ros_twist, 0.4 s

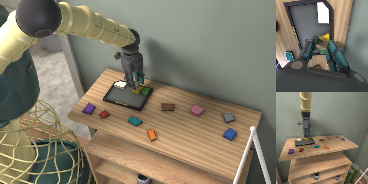R 646 18 70, 0 0 -100, 68 74 0, 37. Base. Camera 840 -1040 1076, -12 70 -71, 99 8 -10

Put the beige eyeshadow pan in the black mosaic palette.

twist: {linear: {x: -0.067, y: 0.048, z: -0.029}, angular: {x: -0.01, y: -0.01, z: 0.62}}
gripper: {position: 0.033}
cmd_vel: {linear: {x: 0.000, y: 0.000}, angular: {z: 0.000}}
